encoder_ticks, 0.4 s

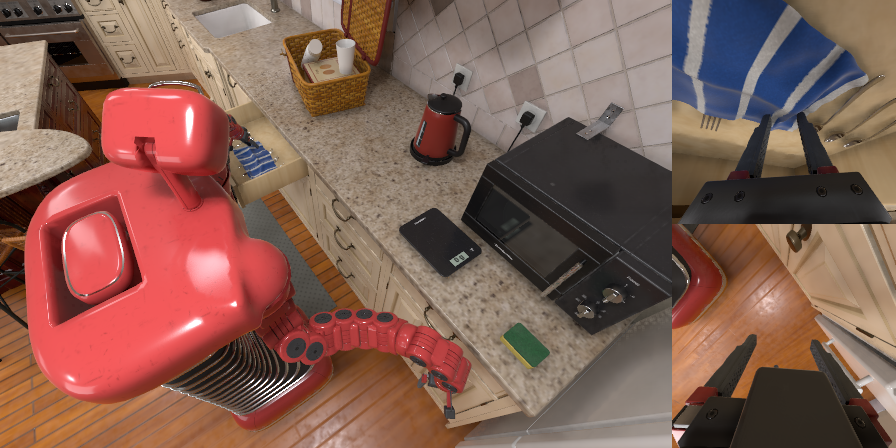R joints 83 11 -35 18 -60 -39 -109, 432 -529 708, 0 0 -100, 71 -71 0, 80. L joints 78 28 -4 0 19 -21 -40, 422 808 760, 42 24 -87, -56 83 -4, 37. Torso joints 551. Camera 119 -519 1811, 29 51 -81, 84 -54 -4
2990,2176,1652,2254,1361,1608,803,80,2939,2369,1998,2051,2269,1804,1591,37,551

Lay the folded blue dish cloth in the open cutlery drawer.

2989,2176,1652,2255,1359,1608,802,80,2942,2368,1996,2051,2262,1807,1591,34,551
